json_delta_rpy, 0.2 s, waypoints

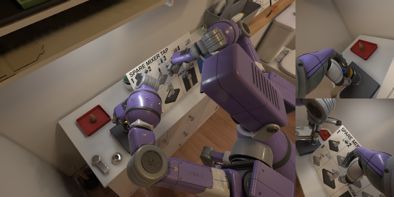R 447 -157 216, 0 0 -100, 99 14 0, 38, tips 15 20 125, 24 73 125, 6 73 126, -10 41 66. L 580 104 121, 0 0 -100, -61 -79 0, 42, tips 15 -18 125, 24 -75 126, 6 -75 125, -10 -41 66. Camera 308 401 825, 27 -51 -82, -89 -45 -2

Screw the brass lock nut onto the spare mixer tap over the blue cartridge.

{"right": {"position": {"x": 0.0, "y": -0.1, "z": -0.1}, "rotation": {"roll": -0.1, "pitch": 0.2, "yaw": -0.3}, "thumb": {"thumb_x": 0.1, "thumb_y": -0.4, "thumb_z": -0.9}, "middle": {"middle_x": 1.0, "middle_y": 0.7, "middle_z": -0.7}, "ring": {"ring_x": 0.0, "ring_y": 0.3, "ring_z": -0.8}}, "left": {"position": {"x": -0.3, "y": 0.2, "z": -0.5}, "grip": 0.22, "thumb": {"thumb_x": 1.1, "thumb_y": -19.0, "thumb_z": -4.0}, "index": {"index_x": -1.0, "index_y": 8.9, "index_z": -2.0}, "middle": {"middle_x": 0.0, "middle_y": 7.4, "middle_z": -2.0}, "ring": {"ring_x": 0.0, "ring_y": 0.0, "ring_z": -3.0}}}
